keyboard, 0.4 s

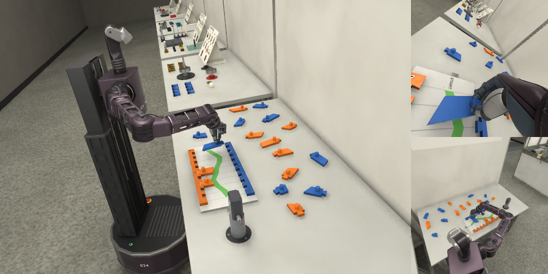R -41 698 1256, -1 100 1, 34 -1 94, 8, tips 12 29 104, 20 51 106, 5 48 105, -9 36 47, -17 33 45. Base. Camera 773, -6 47 88, 99 13 0

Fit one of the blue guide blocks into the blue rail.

> d29 s88 e5 x8
